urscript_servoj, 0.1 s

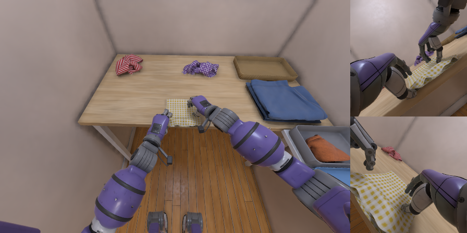R joints 45 36 -44 104 9 -36 35, 549 -87 826, 39 18 -90, 83 37 43, 29, tips 15 24 124, 23 69 125, 6 69 125, -10 40 66. L joints 12 10 -25 113 -31 -22 35, 472 34 831, 65 -17 -74, -72 19 -67, 40, tips 15 -19 125, 23 -74 125, 6 -74 125, -10 -41 66. Torso joints 443. Base. Head 0 54. Camera 154 0 1317, 58 0 -81, 0 -100 0
servoj([0.7769, 0.6243, -0.7678, 1.8132, 0.1605, -0.6275, 0.6039]) # right
rq_move(177) # right
set_thumb([0.015, 0.024, 0.124]) # right
set_index([0.023, 0.069, 0.125]) # right
set_middle([0.006, 0.069, 0.125]) # right
set_ring([-0.010, 0.040, 0.066]) # right
servoj([0.2033, 0.1694, -0.4398, 1.9673, -0.5397, -0.3758, 0.6038]) # left
rq_move(148) # left
set_thumb([0.015, -0.019, 0.125]) # left
set_index([0.023, -0.074, 0.125]) # left
set_middle([0.006, -0.074, 0.125]) # left
set_ring([-0.010, -0.041, 0.066]) # left
set_torso([0.443])
set_base([0.000, 0.000, 0.0000])
set_head([0.0001, 0.9499])

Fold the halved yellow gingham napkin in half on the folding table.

servoj([0.7752, 0.6222, -0.7673, 1.8089, 0.1571, -0.6235, 0.6041]) # right
rq_move(171) # right
set_thumb([0.016, 0.022, 0.124]) # right
set_middle([0.006, 0.069, 0.126]) # right
servoj([0.2179, 0.1784, -0.4470, 1.9773, -0.5245, -0.3968, 0.5994]) # left
